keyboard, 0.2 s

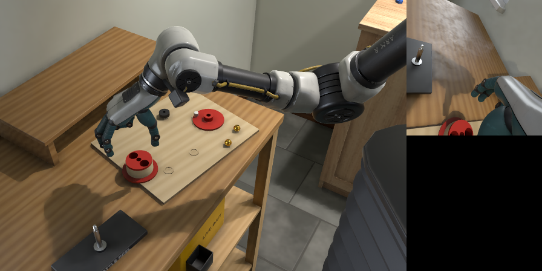R -142 615 634, 0 100 0, -97 0 -24, 77, tips 15 1 125, 24 92 125, 6 93 125, -10 40 66, -21 39 60. Camera 1548, 0 68 73, 100 -1 0

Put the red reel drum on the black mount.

> d1 f7 w4 q2 x1
